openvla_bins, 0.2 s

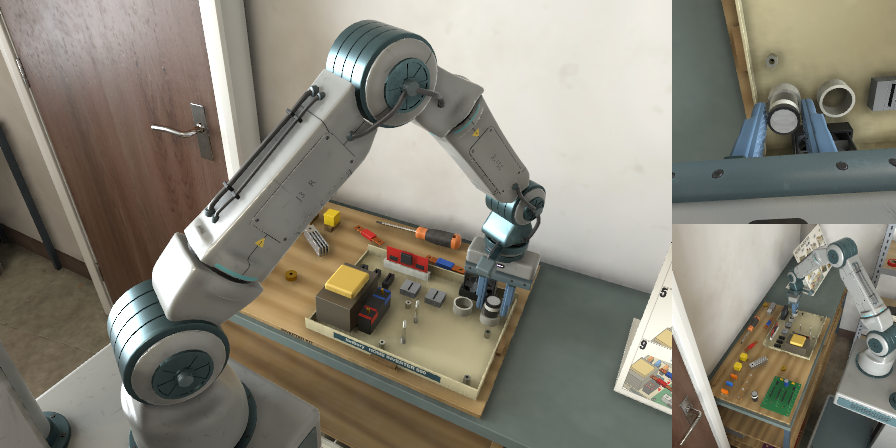R 283 144 912, 2 83 56, -86 -27 43, 31. Base. Camera 702, -2 -82 -57

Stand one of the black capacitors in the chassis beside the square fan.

128 128 128 128 128 128 87 128 128 128
